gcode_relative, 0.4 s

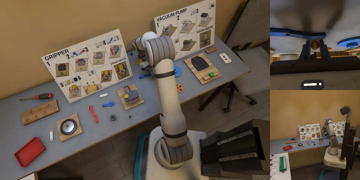R 170 -435 817, -52 47 -71, -67 -74 0, 23. Base. Camera 196 114 1651, 10 -46 -88, -99 -14 -3

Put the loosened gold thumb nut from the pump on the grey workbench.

G91 G1 X0.0 Y0.0 Z-1.3 A0.0 B0.0 C0.0 S36.3
